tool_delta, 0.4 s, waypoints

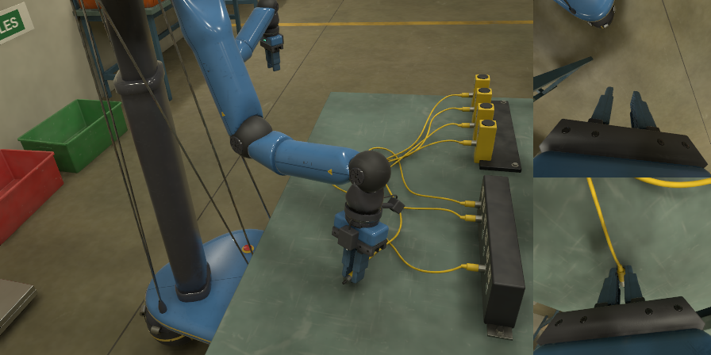R 102 704 689, -15 98 -14, 68 0 -74, 14. L -42 670 1773, 0 100 1, -48 -1 88, 32. Base. Camera 1530, -6 55 83, 99 10 0

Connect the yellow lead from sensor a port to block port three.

R530510442490500451487 L500500500501501500500 B500500500
